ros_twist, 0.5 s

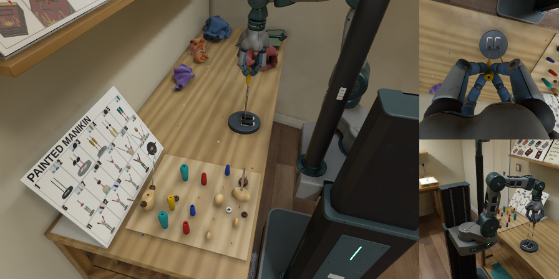R 266 418 250, 1 3 -100, -84 55 1, 17, tips 0 -17 158, 16 0 157, 0 19 158, -20 0 158. Base. Camera -670 307 758, 70 20 -68, 28 -96 0

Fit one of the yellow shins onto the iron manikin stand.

twist: {linear: {x: -0.001, y: 0.000, z: -0.012}, angular: {x: 0.00, y: 0.00, z: 0.00}}
gripper: {position: 0.002}
thumb: {thumb_x: 0.000, thumb_y: 0.000, thumb_z: 0.000}
index: {index_x: 0.003, index_y: 0.000, index_z: 0.002}
middle: {middle_x: 0.000, middle_y: 0.000, middle_z: 0.000}
ring: {ring_x: 0.004, ring_y: 0.000, ring_z: -0.001}
cmd_vel: {linear: {x: 0.000, y: 0.000}, angular: {z: 0.000}}
